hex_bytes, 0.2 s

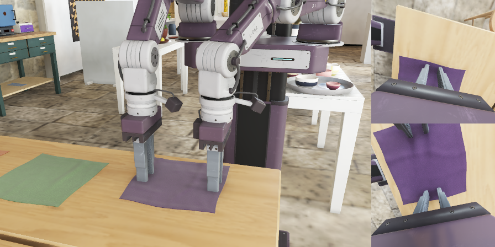R -93 363 672, 0 100 0, -27 0 -96, 26. L 61 363 629, 0 100 0, -27 0 -96, 26. Camera 376, 0 34 94, 100 1 0

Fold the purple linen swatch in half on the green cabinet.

802802807800800800D558028018077F8802801D55
